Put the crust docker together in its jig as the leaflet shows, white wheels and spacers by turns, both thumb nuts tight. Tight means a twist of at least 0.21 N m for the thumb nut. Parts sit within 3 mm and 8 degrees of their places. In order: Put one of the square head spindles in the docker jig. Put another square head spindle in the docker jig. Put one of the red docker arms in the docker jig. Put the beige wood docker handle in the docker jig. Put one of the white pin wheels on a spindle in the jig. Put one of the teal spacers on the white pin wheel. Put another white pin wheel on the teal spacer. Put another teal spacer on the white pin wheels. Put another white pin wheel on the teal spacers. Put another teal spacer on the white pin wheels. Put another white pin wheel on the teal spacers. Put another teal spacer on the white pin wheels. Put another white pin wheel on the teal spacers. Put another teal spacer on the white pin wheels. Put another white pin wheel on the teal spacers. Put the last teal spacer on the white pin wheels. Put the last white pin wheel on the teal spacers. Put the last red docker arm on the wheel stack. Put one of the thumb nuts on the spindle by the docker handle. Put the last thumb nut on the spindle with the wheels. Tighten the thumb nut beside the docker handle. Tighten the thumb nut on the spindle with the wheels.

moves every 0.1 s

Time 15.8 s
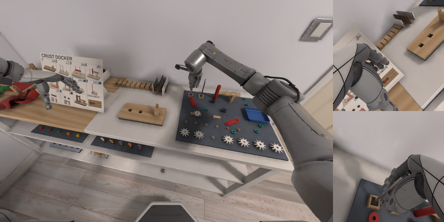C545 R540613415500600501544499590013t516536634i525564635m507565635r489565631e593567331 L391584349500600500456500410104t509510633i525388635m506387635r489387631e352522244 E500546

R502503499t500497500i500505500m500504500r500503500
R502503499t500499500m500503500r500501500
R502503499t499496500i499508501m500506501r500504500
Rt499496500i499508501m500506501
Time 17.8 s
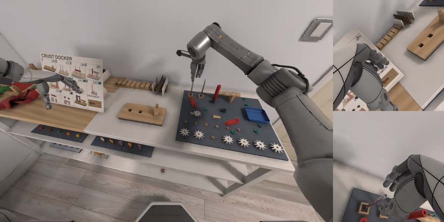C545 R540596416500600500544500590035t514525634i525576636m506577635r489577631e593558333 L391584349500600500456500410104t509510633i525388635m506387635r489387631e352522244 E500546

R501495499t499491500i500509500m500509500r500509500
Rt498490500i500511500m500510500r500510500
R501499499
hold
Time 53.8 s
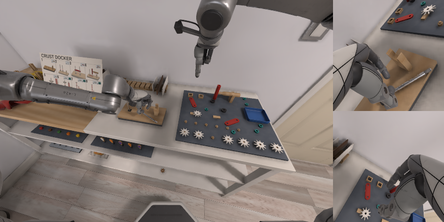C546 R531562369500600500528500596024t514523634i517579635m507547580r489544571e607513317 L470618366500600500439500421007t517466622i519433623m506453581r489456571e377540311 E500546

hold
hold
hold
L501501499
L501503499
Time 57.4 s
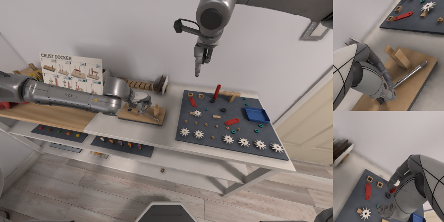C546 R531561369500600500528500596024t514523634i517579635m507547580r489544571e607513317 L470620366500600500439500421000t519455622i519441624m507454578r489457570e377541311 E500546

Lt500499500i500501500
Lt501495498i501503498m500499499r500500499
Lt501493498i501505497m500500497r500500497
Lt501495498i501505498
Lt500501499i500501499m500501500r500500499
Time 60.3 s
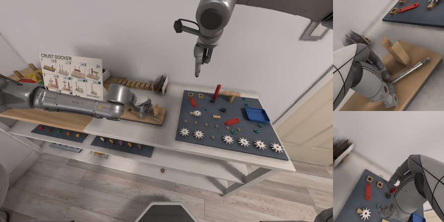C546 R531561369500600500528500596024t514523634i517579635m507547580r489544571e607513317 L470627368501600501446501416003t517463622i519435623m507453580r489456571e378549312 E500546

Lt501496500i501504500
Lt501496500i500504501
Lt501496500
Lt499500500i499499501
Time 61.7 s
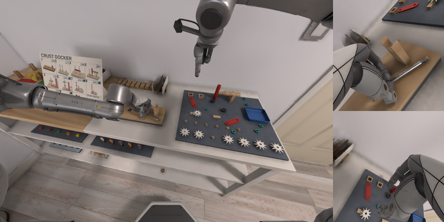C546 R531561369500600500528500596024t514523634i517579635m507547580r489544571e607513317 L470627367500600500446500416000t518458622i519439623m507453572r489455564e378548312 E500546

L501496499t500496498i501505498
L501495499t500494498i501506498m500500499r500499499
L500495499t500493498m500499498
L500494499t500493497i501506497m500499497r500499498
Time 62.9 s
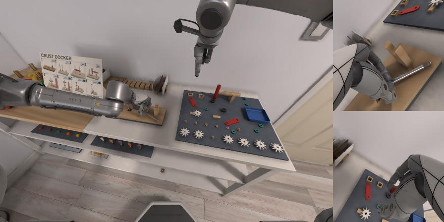C546 R531561369500600500528500596024t514523634i517579635m507547580r489544571e607513317 L470624367500600500446500416000t518458623i519440623m507452568r489454560e378546312 E500546

Lt500492497
L499499498500502500500t500492496
L499499498500503500500t500492496e499495500
L499498498500504500500t500492496
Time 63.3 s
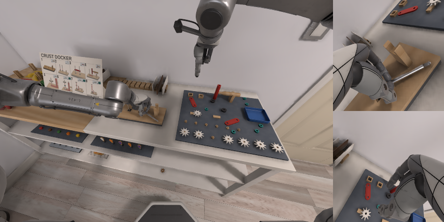C546 R531561369500600500528500596024t514523634i517579635m507547580r489544571e607513317 L469624367500600500444500417000t518458622i519440623m507452568r489454560e378546311 E500546

L499498498500504500500t500492497
L499499498500505500500t500492497
L499499498500506500500t500492497
L498499498500506500500t500492496
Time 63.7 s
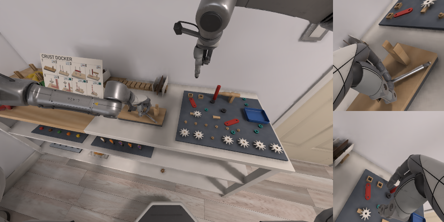C546 R531562369500600500528500596024t514523634i517579635m507547580r489544571e607513317 L469625367500600500438500421000t518458623i519440623m507452568r489454560e377545311 E500546

L498499498500506500500t500492496
L498498498500506500500t500492496
L498498497500506500500t500492497
L498499497500506500500t500492497
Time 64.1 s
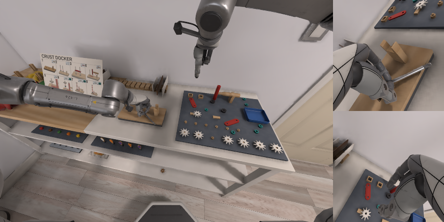C546 R531562369500600500528500596024t514523634i517579635m507547580r489544571e607513317 L468625366500600500432500427000t518458622i519440623m507452568r489454560e376542310 E500546

L498499497500506500500t499492497
L498499498500506500500t499492497
L498499498500506500500t499492496
L498499498500506500500t499492496
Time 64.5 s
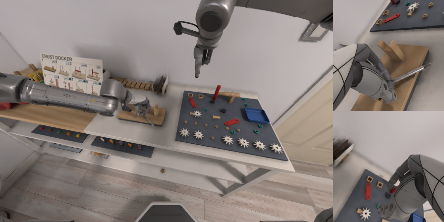C546 R531562369500600500528500596024t514523634i517579635m507547580r489544571e607513317 L467625365500600500425500433000t518458623i519440623m507452568r489454560e376540309 E500546

L498499498500506500500t499492496
L499499498500506500500t499492497
L498499497500506500500t499492497
L498499497500506500500t499492497
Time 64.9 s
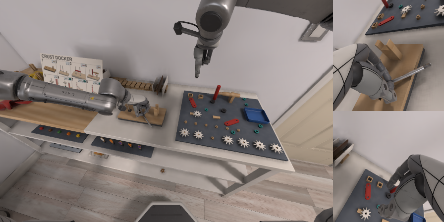C546 R531562369500600500528500596024t514523634i517579635m507547580r489544571e607513317 L466625365500600500420500440000t518458623i519440623m507452568r489454560e377537309 E500546

L499499497500506500500t499492497e506488503
L499500497500506500500t499492497
L499499498500506500500t499492497
L499499498500506500500t499492497
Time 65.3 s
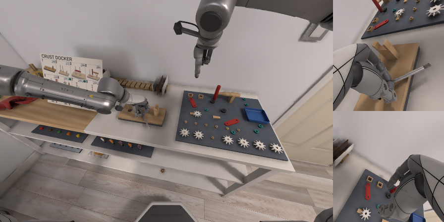C546 R531562369500600500528500596024t514523634i517579635m507547580r489544571e607513317 L465625364501600500415501448000t518457623i519440623m507452568r489454560e378533310 E500546

L500500498500505500500t499492497
L499502498500504500500t499492496
L499505498t499493496
L499506499t499493497
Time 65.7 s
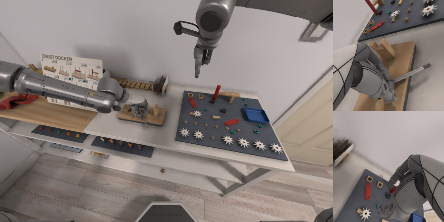C546 R531562369500600500528500596024t514523634i517579635m507547580r489544571e607513317 L465626364501600500412501453000t518457623i519440623m507452568r489454560e379531310 E500546

L500506499t499492497
L501504499t499492497
L501503498t499492497
Lt499492497
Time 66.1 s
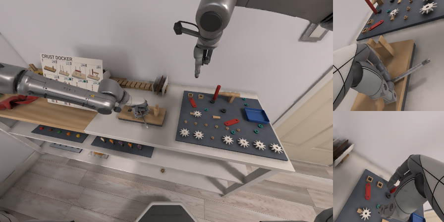C545 R531562369500600500528500596024t514523634i517579635m507547580r489544571e607513317 L465628364501600500412501453000t518458623i519441623m507452568r489454560e379532311 E500546

L500502499t499492497
Lt499492497
Lt499492497
Lt499494498i501505498
Lt500498499i501502499
Lt500501500i500499500
hold
Lt500501500i499498500
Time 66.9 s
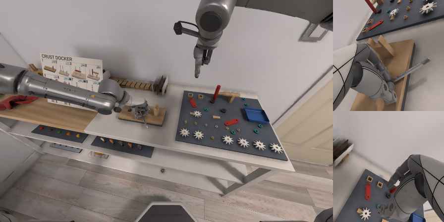C545 R531562369500600500528500596024t514523634i517579635m507547580r489544571e607513317 L465628364501600500412501453000t518459622i520440623m507452568r489454560e379533311 E500546

Lt500501500
Lt499503500i499497500
Lt499508500i499492501m500501503r500501503
Lt499509500i499491501m500501506r500501506
Lt499509500i499491501m500500506r500501506
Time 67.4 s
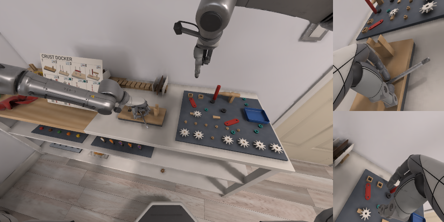C546 R531562369500600500528500596024t514523634i517579635m507547580r489544571e607513317 L465628364501600500412501452005t517465622i519434623m507453571r489455563e379533311 E500546

Li499493501m500500507r500501506
Lt499502500i499497501m499500507r500502506
Lt500498500i500501500
Lt501494499i501505499m499500500r500501500
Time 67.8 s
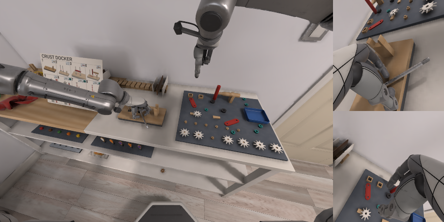C545 R531562369500600500528500596024t514523634i517579635m507547580r489544571e607513317 L465628364501600500412501452012t516469622i518430623m507453579r489457571e379533311 E500546

Lt501491498i501508498m500500496r500500497
Lt500493498
L501497499t500495499i500505499m501500497r500500497
L501494499t499504502i499496502m500500502r500500503
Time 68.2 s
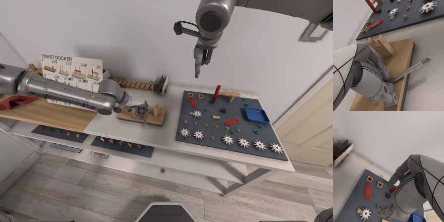C546 R531562369500600500528500596024t514523634i517579635m507547580r489544571e607513317 L465628364501600500412501452000t518461620i519437621m507453575r489457567e379533311 E500546

L500489499r500500504
L500485498i499495502
L502480496m500500502
L503477493t500501500m500500502
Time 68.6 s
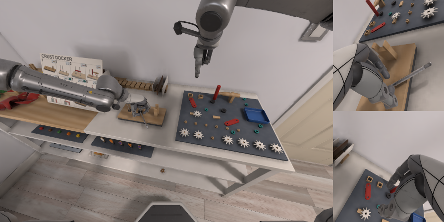C546 R531562369500600500528500596024t514523634i517579635m507547580r489544571e607513317 L465623364501600500412501452007t517466622i518432623m507453578r489457571e379528309 E500546

L506475487m500500502
L508476481
L510478478e499488494
L510482478
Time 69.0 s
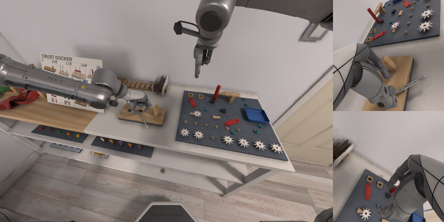C546 R531562369500600500528500596024t514523634i517579635m507547580r489544571e607513317 L468613357501600500412501452008t517466622i518432624m507454579r489457571e378522306 E500546

L510485481
L509487483
L506489486
L505491489
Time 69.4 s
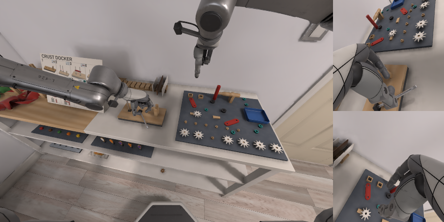C546 R531562369500600500528500596024t514523634i517579635m507547580r489544571e607513317 L471607351501600500412501452008t517466622i518432624m507454579r489457571e376520304 E500546

L504494492
L503496495
L501498497
hold
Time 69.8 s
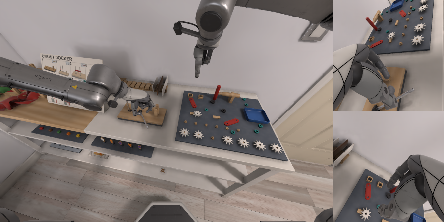C546 R531562369500600500528500596024t514523634i517579635m507547580r489544571e607513317 L472606349501600500412501452008t517466622i518432624m507454579r489457571e376519303 E500546

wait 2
Lt500501501i500499502m500499502
Lt498508507i499489509m499499510r500501505
Lt495523513i501474513m498486536r499498527
Lt493536511i505463509m498457551r498470554
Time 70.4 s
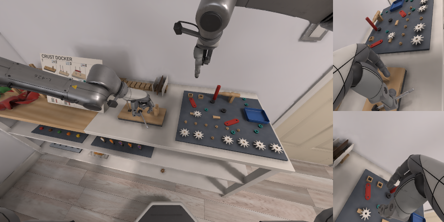C546 R531562369500600500528500596024t514523634i517579635m507547580r489544571e607513317 L472606349501600500412501452023t515475630i517419633m506453593r489458579e376519303 E500546

Lt494533504m499443543r498441553
Lt497521498i506484498m501454519r500439532
Lt499510498i503494498m502478503
Lt499505499m502486500r501481499
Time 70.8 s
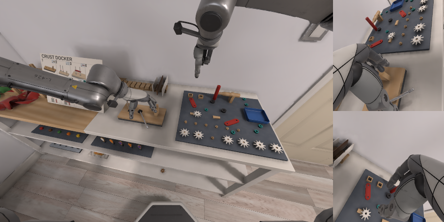C546 R531562369500600500528500596024t514523634i517579635m507547580r489544571e607513317 L472606349501600500412501452097t509507634i524392636m506396635r488396633e376519303 E500546

Lm501491500r501490498
hold
hold
Lr499509501
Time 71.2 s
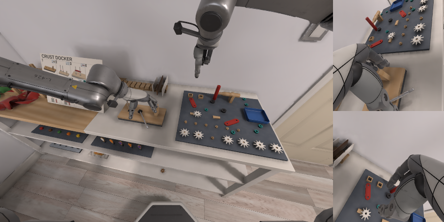C546 R531562369500600500528500596024t514523634i517579635m507547580r489544571e607513317 L472606349501600500412501452104t509510633i524392636m507387635r489387631e376519303 E500546

Li501495499r499540496
Lr500566468
Li501496499r501557446
Lr502529450
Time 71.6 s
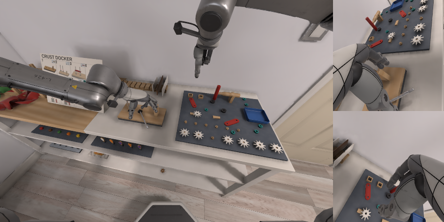C546 R531562369500600500528500596024t514523634i517579635m507547580r489544571e607513317 L472606349501600500412501452104t509510633i525388635m507387635r488452602e376519303 E500546

Lr501505471
hold
Lr500499495
Lt501496500i500503500m500504500
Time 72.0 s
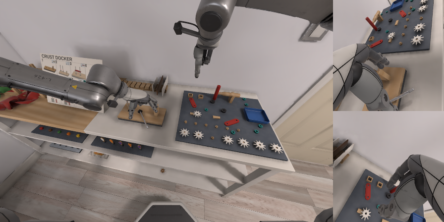C546 R531562369500600500528500596024t514523634i517579635m507547580r489544571e607513317 L472606349501600500412501452104t509510633i525388635m507387635r489457573e376519303 E500546

L500500498t500495501i500501500m500502500
L500500498501501499500t500490502i500503501m500504501r500500497
L500501498502501498500t500497500i501498499m500502500r500501500
L499502498502500497500t501497500i501501499m500505500r500500501
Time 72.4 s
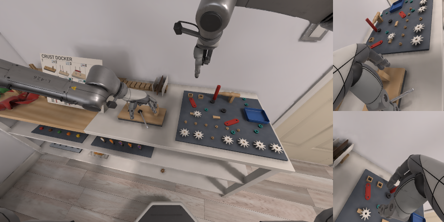C546 R531562369500600500528500596024t514523634i517579635m507547580r489544571e607513317 L472606348502600501412502453093t510502635i525393637m507391636r489456570e375521303 E500546

L498503498502500496500t500499499i500504499
L497503498503500496500t501497500i500504499m500506500
L497504498503500495500t501496500i500503498m500505500
L497505498503500495500t501494500i500504499m500507500
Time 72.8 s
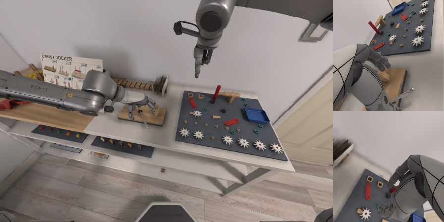C546 R531562369500600500528500596024t514523634i517579635m507547580r489544571e607513317 L471608348508600505412509453085t510500634i525399636m507398635r489456572e371526300 E500546

L497504498503501495500t501492500i500507499m500509500
L498504497502501495500t502490500i500509500m500510500
L498504497502500495500t500499500i500499500m500502500
L498504498503500495500t500495500i500502500m500502500r500500499
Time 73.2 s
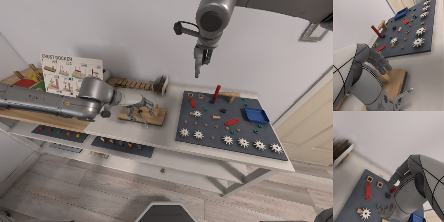C546 R531562369500600500528500596024t514523634i517579635m507547580r489544571e607513317 L471609348515599508413517454067t512490634i525407636m506407635r489456572e367533297 E500546

L498505498503501495500t500501500m500501500
L498505497503501495500t501496500i500507500m500506500
L497504498503500495500t501494500i500508500m500509500
L497504498503500495500t502490500i500510500m500511500r500500501
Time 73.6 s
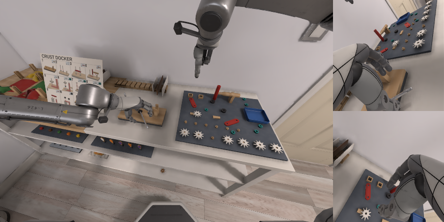C546 R531562369500600500528500596024t514523634i517579635m507547580r489544571e607513317 L470611347522597512414525456060t512488634i525411636m506412635r489456571e363540293 E500546

L498505498503500495500t502489500i500511500m500511500
L499505497503501495500t502490500i500511500m500511500
L499505498503501495500t502491500i500511500m500505500
L499504498503500495500t501491500i500505500m500505500
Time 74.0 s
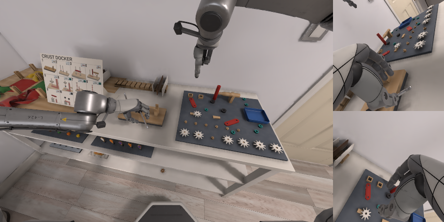C545 R531562369500600500528500596024t514523634i517579635m507547580r489544571e607513317 L469614347528595516415533458035t514475634i525425636m506425635r489456572e360548289 E500546

L499504498502500495500t500497500i500505500m500505500
L499505499502500495500t500497500
L500507499503501496500m500501499r500500499
L501509499502500497500t500493499i500504499m500502499r500500497
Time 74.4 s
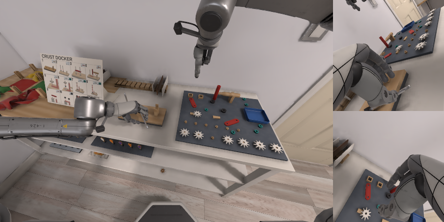C545 R531562369500600500528500596024t514523634i517579635m507547580r489544571e607513317 L469616347534592519417539460025t515471634i525430636m506429635r489456572e358556286 E500546

L502512500t500499500i501500500m501500500r500501500
L504514501i500499500m500500501r500500501
L506514502
L506513502
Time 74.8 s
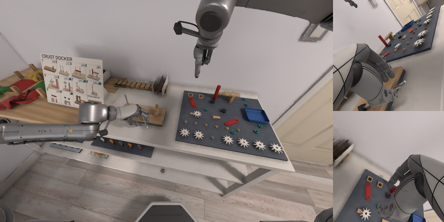C545 R531562369500600500528500596024t514523634i517579635m507547580r489544571e607513317 L470622348536591520418541460024t515469634i525430635m507429636r489456572e358563286 E500546

L505511502
L505509501
L504507500
L503505500
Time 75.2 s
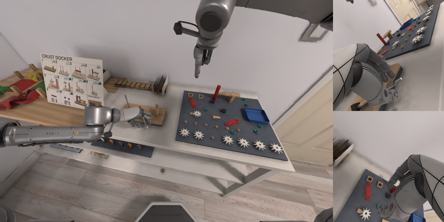C545 R531562369500600500528500596024t514523634i517579635m507547580r489544571e607513317 L472626349536591520418541460024t515469634i525429635m506429636r489456572e360568288 E500546

L502503500
L501502500
hold
hold
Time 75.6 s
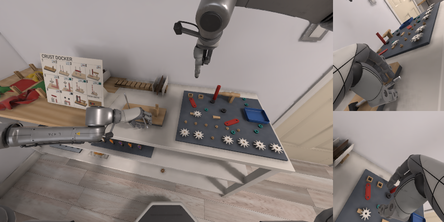C545 R531562369500600500528500596024t514523634i517579635m507547580r489544571e607513317 L472627349536591520418541460024t515469634i525429635m506429636r489456572e360569288 E500546

hold
Lt500497500i500504500m500504500
Lt501495500i500505500m500506500
Li500505500
Lt501496500i500505500m500506500
Lt501496500i500505500m500506500
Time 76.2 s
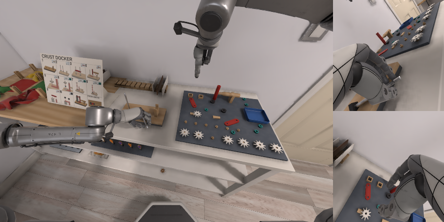C545 R531562369500600500528500596024t514523634i517579635m507547580r489544571e607513317 L472627349536591520418541460013t516465634i525435636m506435636r489456572e360569288 E500546

Li500505500m500506500
Lt501496500i500506499m500506499
Lt501496500i500506499m500506499
Lt500501500i500505500m500501499
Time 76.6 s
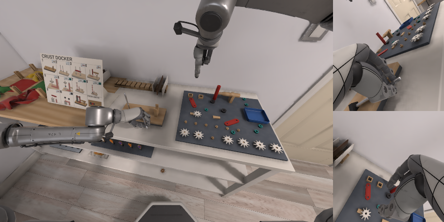C545 R531562369500600500528500596024t514523634i517579635m507547580r489544571e607513317 L472627349536591520418541460004t516462635i526441635m507441636r489456572e360569288 E500546

Lt500495499i500501500m500502499r500500499
Lt502485495i498504498m500506497r500500497
Lt503475490i498508495m499511494
Lt503475490i497511495m499513494r500500497
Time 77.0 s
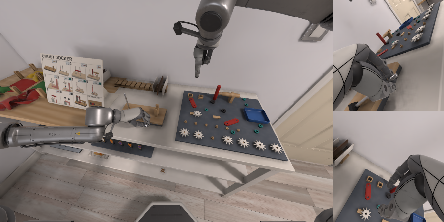C545 R531562369500600500528500596024t514523634i517579635m507547580r489544571e607513317 L472627349536591520418541460000t518454632i525444634m506446633r489456569e360569288 E500546

Lt501482492i498510496m499509496r500500497
Lt501484493r500500497
Lt499506503i501500501m501496503r500500504
Lt499503503i500502501
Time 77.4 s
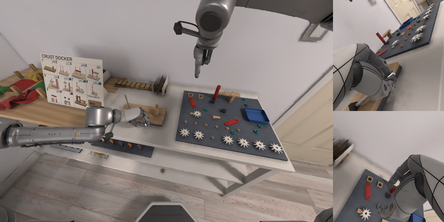C545 R531562369500600500528500596024t514523634i517579635m507547580r489544571e607513317 L472627349536591520418541460000t518452632i525443635m506449633r489456567e360569288 E500546

hold
Lt500497499i499504499m500501500r500500501
Lt501486494i498509496m499508496r500500497
L501498499t502477489i497513494m499512494
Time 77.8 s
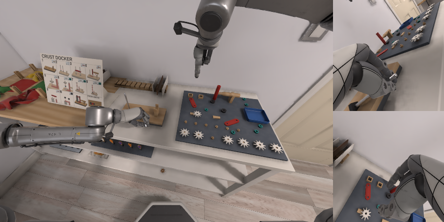C545 R531562369500600500528500596024t514523634i517579635m507547580r489544571e607513317 L472627349536591520418541460000t518454634i526444636m507447635r489456571e360569288 E500546

L501497500499500500500t502477489m499511494r500500497
L501495501499500499500t502478490r500500497
L501494502498499499500t502478490i496512495r500500497
L501493503497499498500t502479490r500500497
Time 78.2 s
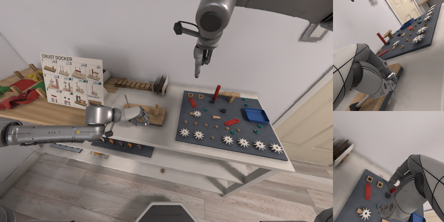C545 R531562369500600500528500596024t514523634i517579635m507547580r489544571e607513317 L472626350537591518419541458000t518452633i526445635m507450633r489456566e360568289 E500546

L501492504497499498500t502479490r500499497
L501492504497498498500t502479490r500499497
L501492505496498498500t502479490r500499497
L501493505496498498500t502479490m499506495r500499497
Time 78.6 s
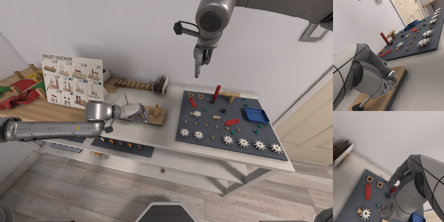C545 R531562369500600500528500596024t514523634i517579635m507547580r489544571e607513317 L473623352539591515421541454000t518452633i526444636m507451633r489455563e361564290 E500546

L500494506496498499500t502479490m499508495
L499494506497497499500t502479491m499506496r500499498
L499495506498497498500t502480491m500507497r500499499
L499497505498498498500t502481491m500502498
